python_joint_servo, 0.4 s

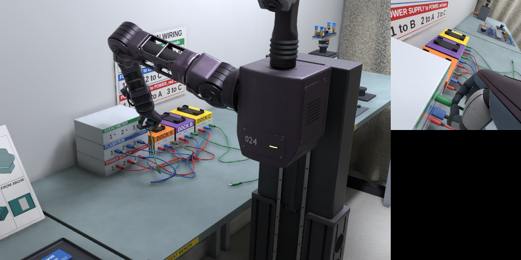R joints -29 112 -94 97 40 -1 -115, -107 -627 990, 8 -38 -92, -99 6 -11, 0, tips 13 31 91, 16 44 92, 6 38 52, -9 36 47, -19 35 43. Torso joints 773. Base. Camera 1060 560 1642, -72 -59 -37, -63 77 1
arm.servo_j([-0.511, 1.961, -1.637, 1.698, 0.703, -0.018, -2.013])
arm.gripper.move(0.000)
arm.move_thumb(0.013, 0.031, 0.091)
arm.move_index(0.016, 0.044, 0.092)
arm.move_middle(0.006, 0.038, 0.052)
arm.move_ring(-0.009, 0.036, 0.047)
arm.move_little(-0.019, 0.035, 0.043)
torso.move(0.773)
base.move(0.000, 0.000, 0.000)

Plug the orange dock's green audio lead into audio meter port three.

arm.servo_j([-0.425, 1.978, -1.689, 1.742, 0.677, -0.070, -2.017])
arm.move_thumb(0.015, 0.040, 0.086)
arm.move_index(0.018, 0.035, 0.086)
arm.move_little(-0.018, 0.035, 0.043)
